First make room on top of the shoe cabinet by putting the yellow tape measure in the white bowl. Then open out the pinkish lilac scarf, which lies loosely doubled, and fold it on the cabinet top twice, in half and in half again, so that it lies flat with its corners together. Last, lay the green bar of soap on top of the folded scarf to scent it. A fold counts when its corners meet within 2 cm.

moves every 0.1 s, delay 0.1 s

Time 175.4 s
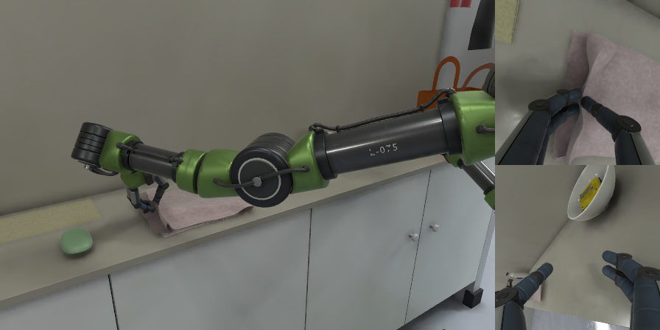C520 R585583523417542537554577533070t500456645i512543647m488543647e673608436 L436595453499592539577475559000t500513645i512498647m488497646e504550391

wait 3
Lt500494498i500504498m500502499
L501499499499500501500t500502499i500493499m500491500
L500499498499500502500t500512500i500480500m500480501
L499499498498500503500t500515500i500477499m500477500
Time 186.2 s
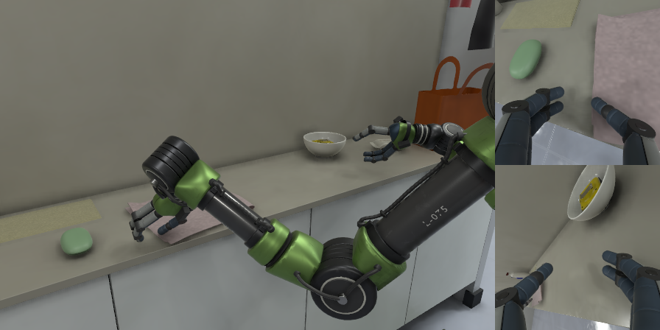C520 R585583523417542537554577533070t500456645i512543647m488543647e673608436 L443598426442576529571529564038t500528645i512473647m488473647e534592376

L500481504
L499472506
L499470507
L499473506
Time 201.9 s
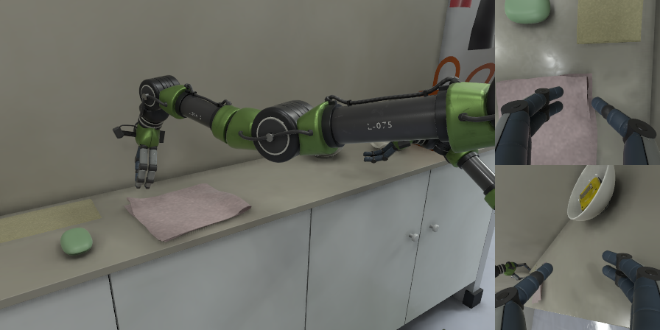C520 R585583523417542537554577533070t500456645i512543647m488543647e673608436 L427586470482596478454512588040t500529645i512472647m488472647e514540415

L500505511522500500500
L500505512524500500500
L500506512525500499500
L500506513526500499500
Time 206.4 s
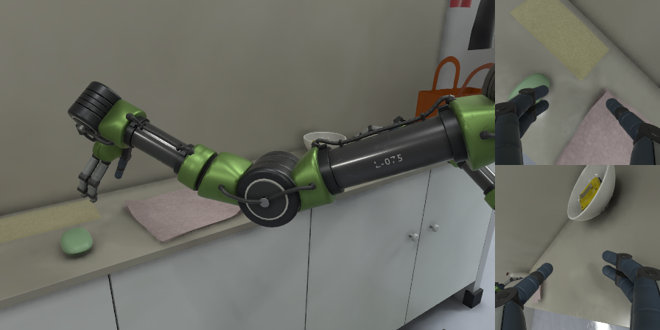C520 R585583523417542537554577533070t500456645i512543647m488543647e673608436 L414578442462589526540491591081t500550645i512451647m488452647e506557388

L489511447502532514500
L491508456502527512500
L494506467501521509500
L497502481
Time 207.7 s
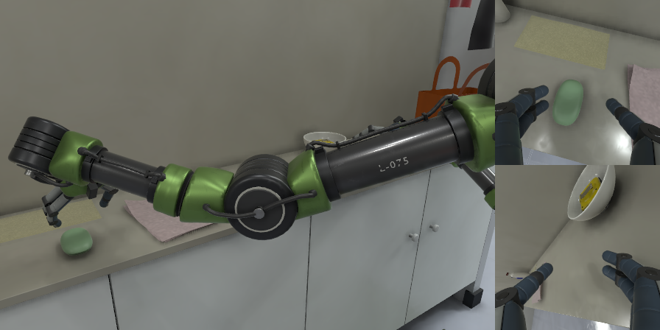C520 R585583523417542537554577533070t500456645i512543647m488543647e673608436 L408583422461580545575500566081t500550645i512451647m488451647e501553373

L490532496
L493532497503502502500
L497526498
L500520499
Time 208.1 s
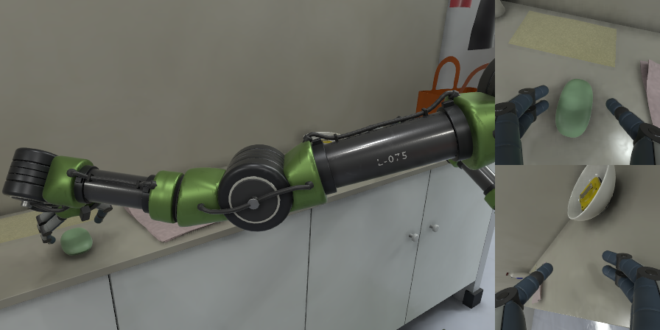C520 R585583523417542537554577533070t500456645i512543647m488543647e673608436 L404593421460577549577500563081t500550645i512451647m488451647e499548372

L502512499
hold
hold
Lt500495500i500504500m500504500
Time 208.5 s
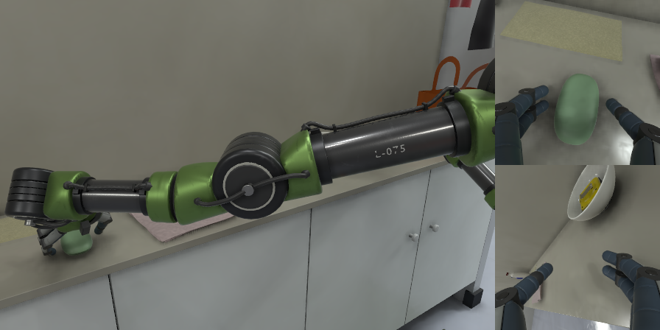C520 R585583523417542537554577533070t500456645i512543647m488543647e673608436 L403599421460576550578499563081t500550645i512451647m488451647e497544371

Lt500487500i500512500m500512500
Lm500512500
Lt500488500i500512500m500512500
Lt500499500i500501500m500501500
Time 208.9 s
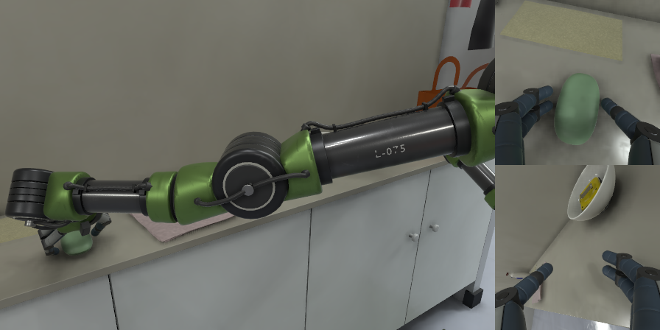C520 R585583523417542537554577533070t500456645i512543647m488543647e673608436 L403599421460577550578500563063t500540645i512460647m488460647e497544371

Lt500495500i500503500m500503500
Lt500493499i500504499m500505499
Lt500491498i500506499m500507499
Lm500508499
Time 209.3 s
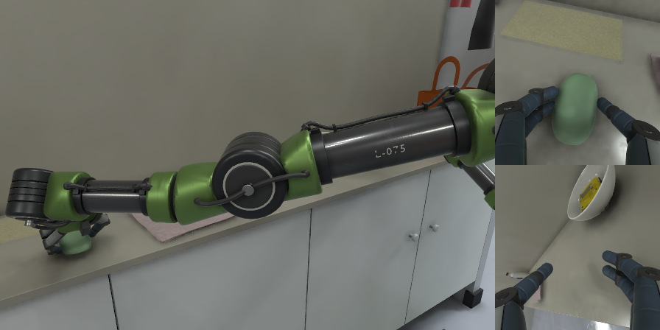C520 R585583523417542537554577533070t500456645i512543647m488543647e673608436 L403599421460577550578500563054t500535645i512465646m488463647e497544371

Lt500491499i500506499m500510499
Lt500492499
hold
Lm500510499
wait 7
L503498500
hold
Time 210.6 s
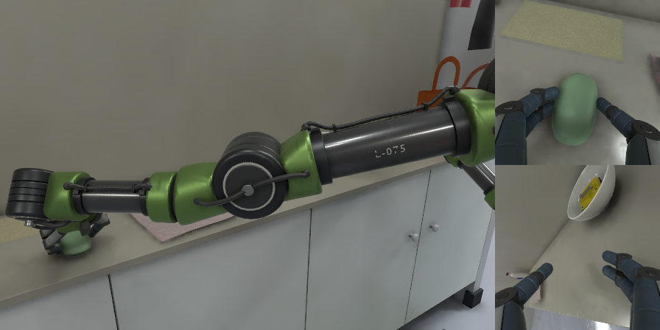C520 R585583523417542537554577533070t500456645i512543647m488543647e673608436 L403599421460577550578500563052t500534645i512467646m488463646e497544371

hold
hold
hold
L504492500
L505486501
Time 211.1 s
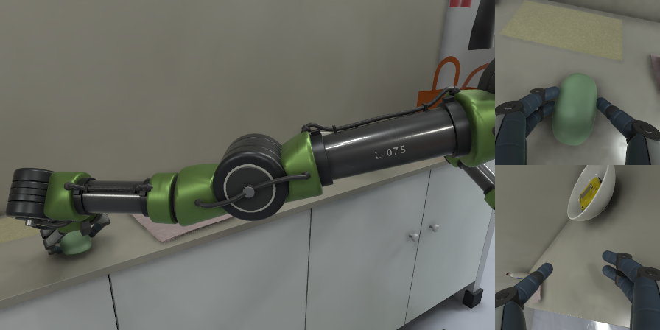C520 R585583523417542537554577533070t500456645i512543647m488543647e673608436 L403599421460577550578500563052t500534645i512467646m488463646e498545371

L508475503
L510467506
L517465511
L525469518
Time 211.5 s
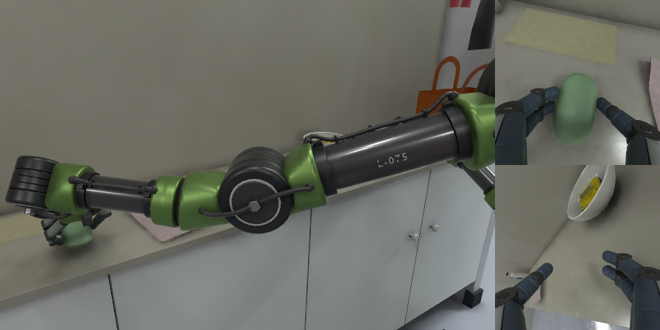C520 R585583523417542537554577533070t500456645i512543647m488543647e673608436 L405593422460577550578500563052t500534645i512467646m488463647e500551372

L536479526
L545488533
L551494537
L553497540
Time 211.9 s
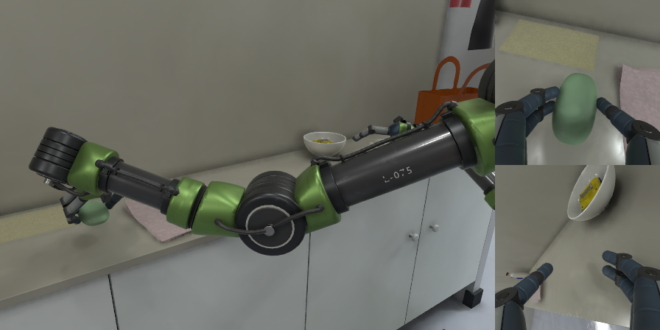C520 R585583523417542537554577533070t500456645i512543647m488543647e673608436 L414585429459577550577500563052t500534645i512467646m488463647e506563375

L553498540
L553498540
L554498540
L554498540
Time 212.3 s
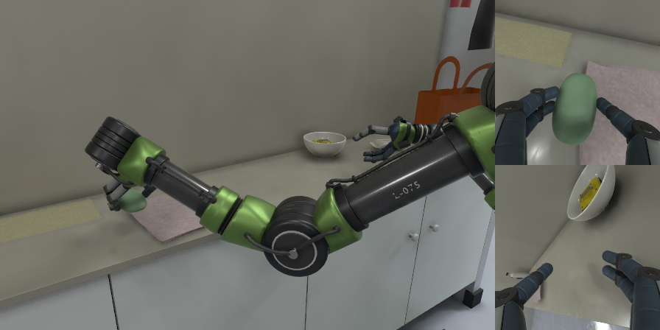C520 R585583523417542537554577533070t500456645i512543647m488543647e673608436 L431585443459577550577500563052t500534645i512467646m488463647e517576381

L551501538
L547505535
L539513529500500500500
L531519523
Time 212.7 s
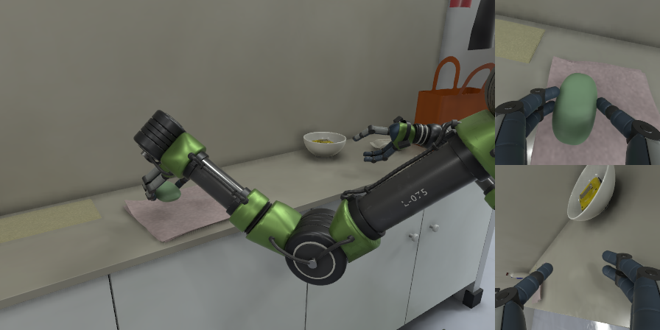C520 R585583523417542537554577533070t500456645i512543647m488543647e673608436 L448585455459577550577500563052t500534645i512467646m488463647e527584386

L523520516
L515517510
L509510505
hold
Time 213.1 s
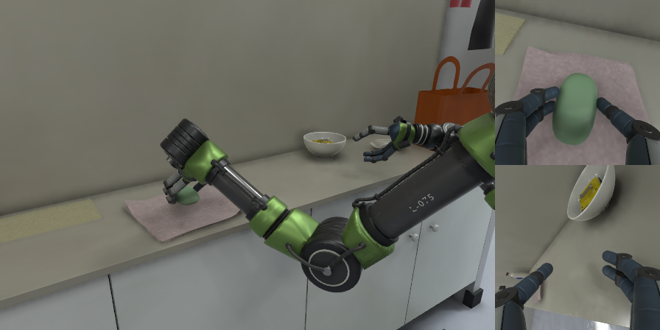C520 R585583523417542537554577533070t500456645i512543647m488543647e673608436 L456592462459577550577500563052t500534645i512467646m488463647e534589388

hold
hold
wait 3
L500499500
hold
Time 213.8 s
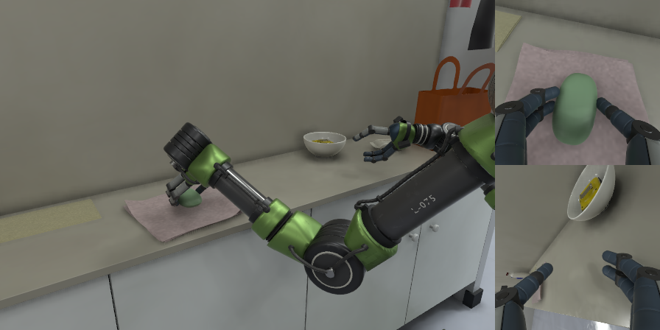C520 R585583523417542537554577533070t500456645i512543647m488543647e673608436 L457593462459577550577500563052t500534645i512467646m488463647e535589388

hold
hold
L501501499
L501504499
L501507499
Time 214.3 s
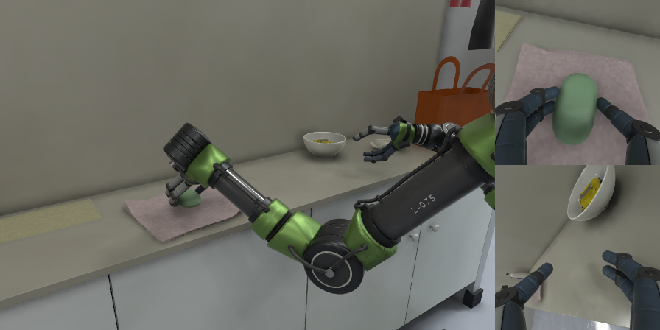C520 R585583523417542537554577533070t500456645i512543647m488543647e673608436 L457594462459577550577500563052t500534645i512467646m488463647e535589388

L501509499t500494499i500503500m500508499
L501508500t500498500i500501500m500503500
Lt500501500i500499500m500499500
L501501500t500502500i500498500m500498500
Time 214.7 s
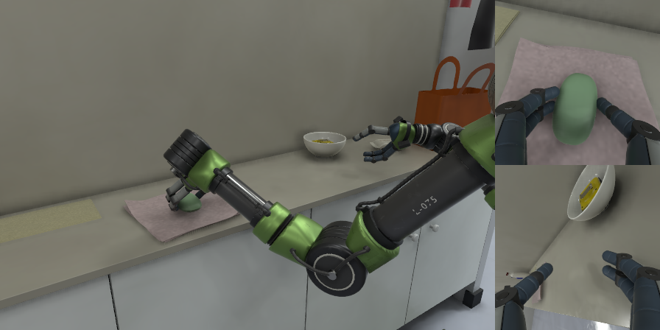C520 R585583523417542537554577533070t500456645i512543647m488543647e673608436 L457597462459577550577500563053t500535645i512467646m488463647e536590387

Lt500503500i500496500m500496500
Lt500505500i500495500m500495500
Lt500508500i500491500m500493500
Lt500507500m500496500
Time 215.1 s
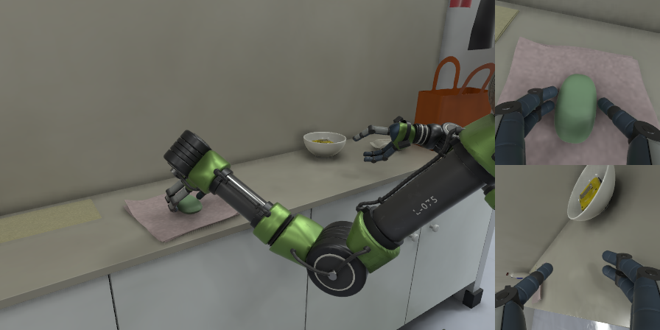C520 R585583523417542537554577533070t500456645i512543647m488543647e673608436 L457597462459577550577500563059t500538645i512464646m488460647e536590387

hold
hold
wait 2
L502494498
L502487497
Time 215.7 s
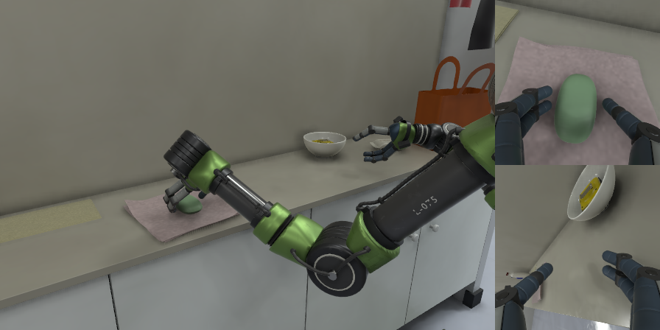C520 R585583523417542537554577533070t500456645i512543647m488543647e673608436 L457597462459577550577500563071t500544645i512457646m488456647e536590387

L503476496
L505466494
L509458490501500501500
L513455486502500502500
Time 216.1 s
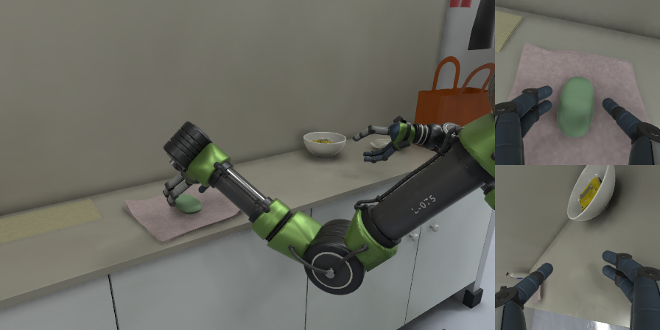C520 R585583523417542537554577533070t500456645i512543647m488543647e673608436 L458591461459576550577500563071t500544645i512457646m488456647e534589387

L517453482503500503500
L520454480504500503500
L518462482503500503500
L515472486503500502500
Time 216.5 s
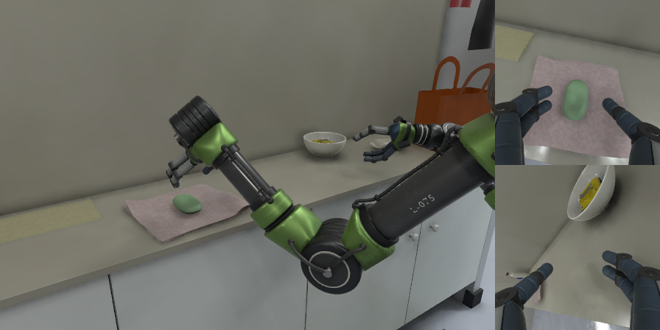C520 R585583523417542537554577533070t500456645i512543647m488543647e673608436 L462576456457574552577500563071t500544645i512457646m488456647e533589386

L509483492
L505492496
hold
hold
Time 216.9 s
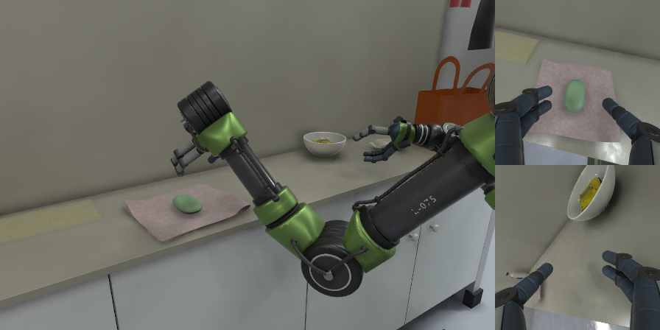C520 R585583523417542537554577533070t500456645i512543647m488543647e673608436 L466569453456572554577500564071t500544645i512457646m488456647e533589385

hold
hold
hold
hold
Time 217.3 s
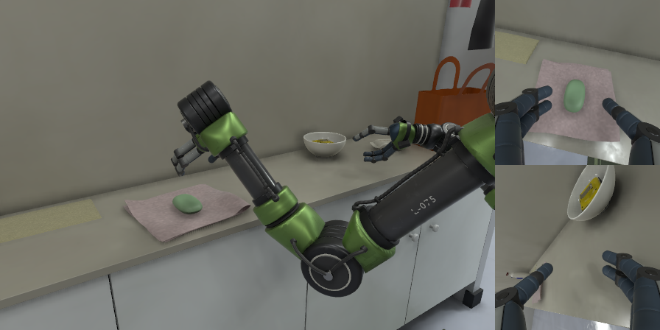C520 R585583523417542537554577533070t500456645i512543647m488543647e673608436 L466569453456572554577500564071t500544645i512457646m488456647e533589385

hold
hold
hold
hold
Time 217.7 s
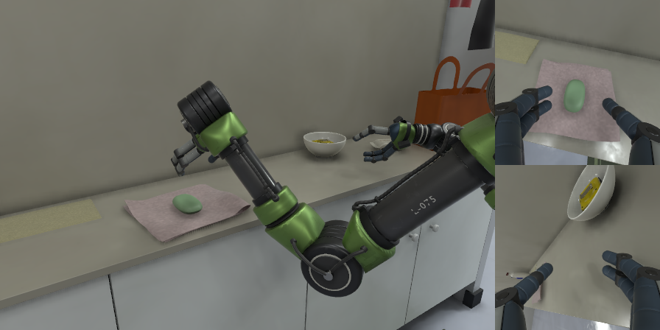C520 R585583523417542537554577533070t500456645i512543647m488543647e673608436 L466569453456572554577500563071t500544645i512457646m488456647e533589385

done
